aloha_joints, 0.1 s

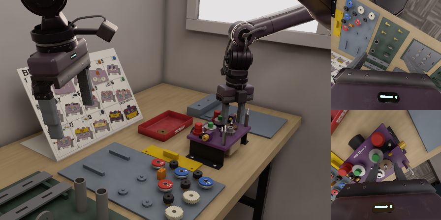R joints 88 59 -110 94 -69 -3 -20, 472 -328 93, 0 0 -100, -57 -82 0, 45. L joints 131 43 -136 90 -71 36 152, 523 285 304, -4 -14 -99, -36 93 -11, 110. Torso joints 851. Base. Camera 85 652 541, 51 -77 -38, -82 -57 3
[2.294, 0.752, -2.378, 1.571, -1.234, 0.634, 2.653, 1.00, 1.540, 1.021, -1.913, 1.640, -1.203, -0.044, -0.355, 0.41, 0.851, 0.000, 0.000, 0.000]

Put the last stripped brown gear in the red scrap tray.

[2.294, 0.752, -2.378, 1.571, -1.234, 0.634, 2.653, 1.00, 1.527, 1.014, -1.915, 1.630, -1.190, -0.048, -0.359, 0.41, 0.851, 0.000, 0.000, 0.000]
